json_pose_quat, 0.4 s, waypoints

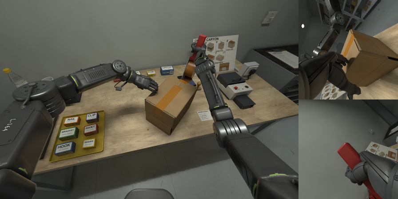R 794 -236 1249, 82 57 7, 56 -82 14, 0, tips 16 47 90, 18 31 68, 4 27 68, -7 19 64, -14 22 72. L 602 2 1079, 37 -36 -86, 45 87 -17, 73, tips 13 3 104, 18 -82 105, 3 -82 105, -11 -82 103, -23 -82 89. Base. Head 0 49. Camera 131 0 1535, 66 0 -75, 0 -100 0
{"right": {"position": [0.794, -0.236, 1.249], "rotation": [0.171, -0.635, -0.249, -0.711], "gripper": 0.000, "thumb": [0.016, 0.047, 0.090], "index": [0.018, 0.031, 0.068], "middle": [0.004, 0.027, 0.068], "ring": [-0.007, 0.019, 0.064], "little": [-0.014, 0.022, 0.072]}, "left": {"position": [0.602, 0.002, 1.079], "rotation": [0.230, 0.208, 0.941, -0.140], "gripper": 0.073, "thumb": [0.013, 0.003, 0.104], "index": [0.018, -0.082, 0.105], "middle": [0.003, -0.082, 0.105], "ring": [-0.011, -0.082, 0.103], "little": [-0.023, -0.082, 0.089]}, "base": [0.000, 0.000, 0.000], "head": [0.000, 0.849]}

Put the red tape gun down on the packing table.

{"right": {"position": [0.796, -0.236, 1.249], "rotation": [0.172, -0.639, -0.247, -0.708], "thumb": [0.017, 0.064, 0.070], "index": [0.018, 0.028, 0.064], "middle": [0.004, 0.024, 0.065], "ring": [-0.007, 0.018, 0.058], "little": [-0.009, 0.022, 0.070]}, "left": {"position": [0.604, 0.002, 1.071], "rotation": [0.232, 0.209, 0.941, -0.127], "gripper": 0.057, "index": [0.021, -0.071, 0.107], "middle": [0.003, -0.081, 0.105], "ring": [-0.011, -0.082, 0.102], "little": [-0.023, -0.083, 0.089]}, "head": [-0.002, 0.849]}
